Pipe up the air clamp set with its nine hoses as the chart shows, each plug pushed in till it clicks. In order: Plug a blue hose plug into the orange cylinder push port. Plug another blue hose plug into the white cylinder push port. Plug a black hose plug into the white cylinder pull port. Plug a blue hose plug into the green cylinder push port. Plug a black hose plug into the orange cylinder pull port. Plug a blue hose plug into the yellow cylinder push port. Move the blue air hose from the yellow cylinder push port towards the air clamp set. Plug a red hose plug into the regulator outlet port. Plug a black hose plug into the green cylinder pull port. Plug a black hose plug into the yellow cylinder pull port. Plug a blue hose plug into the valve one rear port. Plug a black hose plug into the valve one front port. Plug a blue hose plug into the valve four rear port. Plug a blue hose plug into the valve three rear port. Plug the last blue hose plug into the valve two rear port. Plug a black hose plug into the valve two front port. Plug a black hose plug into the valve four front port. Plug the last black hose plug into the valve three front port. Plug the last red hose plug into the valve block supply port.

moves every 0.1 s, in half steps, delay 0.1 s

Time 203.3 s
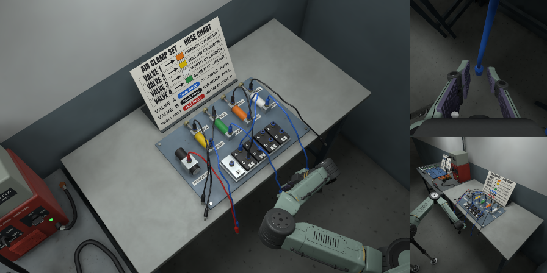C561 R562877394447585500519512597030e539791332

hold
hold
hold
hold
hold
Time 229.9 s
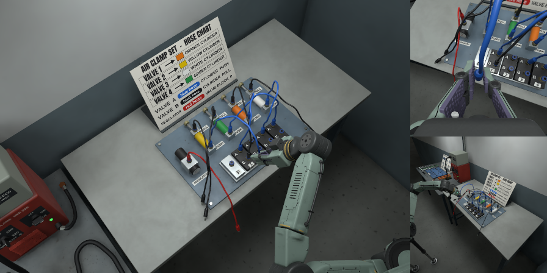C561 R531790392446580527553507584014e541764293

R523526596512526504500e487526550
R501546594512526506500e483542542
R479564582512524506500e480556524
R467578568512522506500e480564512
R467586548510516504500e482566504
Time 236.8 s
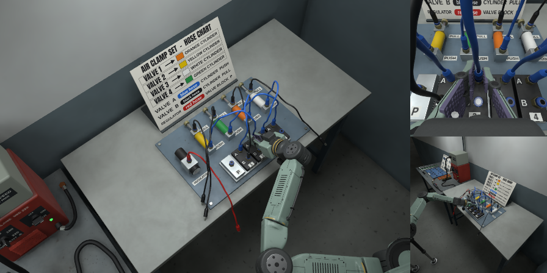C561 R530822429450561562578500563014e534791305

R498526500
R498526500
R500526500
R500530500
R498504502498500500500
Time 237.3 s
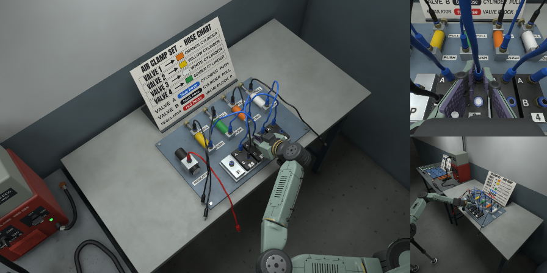C561 R530823428450560562578500563014e534793304

R498502502496500498500
hold
hold
hold
hold
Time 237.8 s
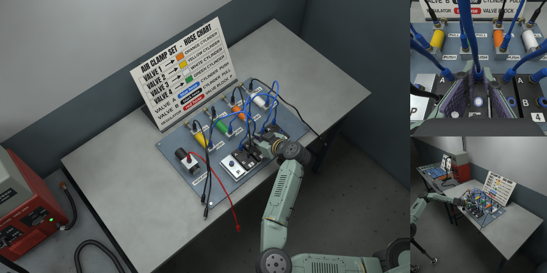C561 R530823429450561561578500563014e534793305

R500500500498500498500
R500498500
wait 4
R500496498
hold
hold
R502496498500500500514
R502496498500500500511
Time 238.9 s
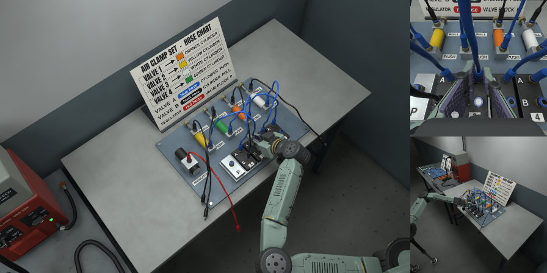C561 R530823429451562561578500563014e534792305

hold
hold
hold
hold
R506492492
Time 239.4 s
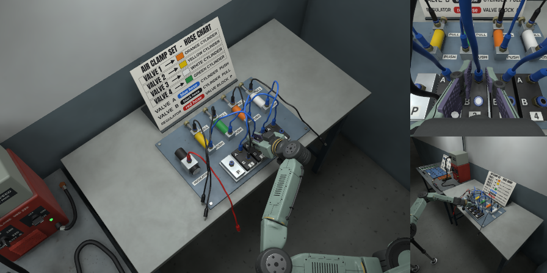C561 R530823428451562561578500563025e534792305

R518478478
R527462458e504472466
R533448440496502500500
R525446424488504502500
R511454416476506502500
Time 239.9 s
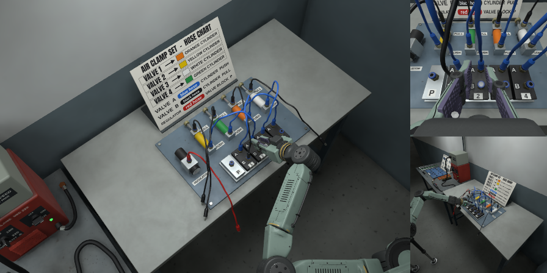C561 R536814418451563560578502562025e535787298

R493464414466510502500e519446446
R479474414462512500500e521450448
R469482416462512498500e519464450
R461490420462514498500e517474458
R453494423462514498500e518476464
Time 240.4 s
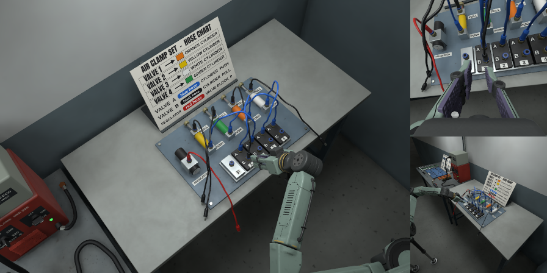C561 R532806396455578544584520551025e539776284

R449496427464514496500
R443500433464514494500
R437504437464516494500
R433508443464516494500e504488498
R429510447466516492500e502488508
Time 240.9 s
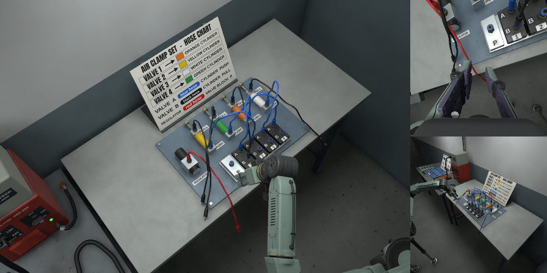C561 R516806377462590522590531529025e542772276

R423512453466516492500e496494518
R421516459468518490500e492496530
R422524463468518490500e490496538
R424532465468518488500e489502544
R430546469470518488500e485512546
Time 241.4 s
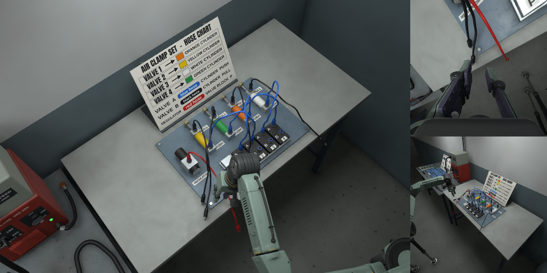C561 R496811366472596499596528505025e541771282

R440566475472516488500e485522542
R460576484480512492500
R480576492
R494558498496502502500
hold
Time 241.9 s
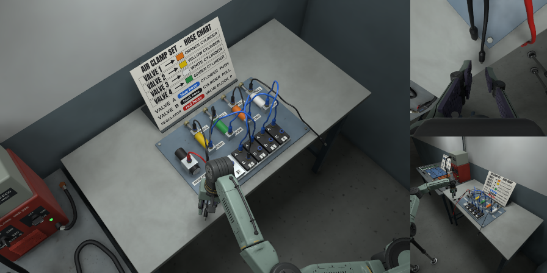C561 R484828361479596484598519490025e537777291

R500504502
hold
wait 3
R500502500
hold
hold
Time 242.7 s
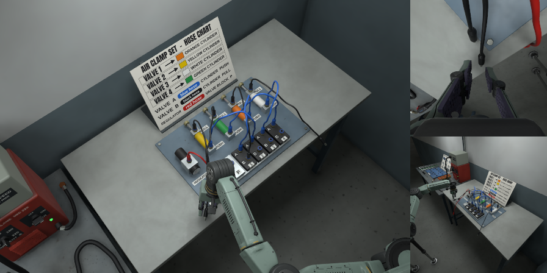C561 R484830361478596483597520490025e537779291

hold
R498516502500498498500
R498530502
R498536502500498500500
R498532500e498508500
R500524500
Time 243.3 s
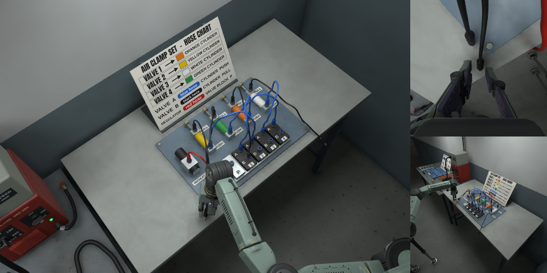C561 R484835362479596483598520491025e536782291

R500516500
R500508498
R500504498
hold
R500500502500500500475
